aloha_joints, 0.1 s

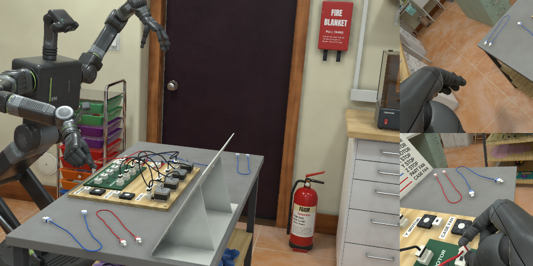R joints 100 61 -104 82 -143 51 -44, 680 -476 938, 71 20 -68, 29 -96 2, 0, tips 1 39 122, 17 53 125, 7 45 63, -10 43 56, -22 41 51. L joints 4 137 39 99 123 -77 35, 406 266 1261, 0 0 -100, -100 0 0, 96, tips 15 12 123, 21 -106 124, 4 -106 125, -13 -107 122, -28 -104 102. Torso joints 230. Base. Camera 1767 -1789 1498, -46 85 -25, 88 48 5
[0.066, 2.383, 0.688, 1.722, 2.153, -1.337, 0.614, 1.00, 0.015, 0.012, 0.123, 0.021, -0.106, 0.124, 0.004, -0.106, 0.125, -0.013, -0.107, 0.122, -0.028, -0.104, 0.102, 1.738, 1.064, -1.818, 1.424, -2.501, 0.882, -0.763, 0.00, 0.001, 0.039, 0.122, 0.017, 0.053, 0.125, 0.007, 0.045, 0.063, -0.010, 0.043, 0.056, -0.022, 0.041, 0.051, 0.230, 0.000, 0.000, 0.000]

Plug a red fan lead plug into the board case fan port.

[0.066, 2.383, 0.688, 1.723, 2.154, -1.337, 0.614, 1.00, 0.015, 0.012, 0.123, 0.021, -0.106, 0.124, 0.004, -0.106, 0.125, -0.013, -0.107, 0.122, -0.028, -0.104, 0.102, 1.709, 1.034, -1.819, 1.383, -2.525, 0.862, -0.741, 0.00, 0.012, 0.057, 0.116, 0.020, 0.036, 0.118, 0.007, 0.045, 0.063, -0.010, 0.043, 0.056, -0.022, 0.041, 0.051, 0.230, 0.000, 0.000, 0.000]
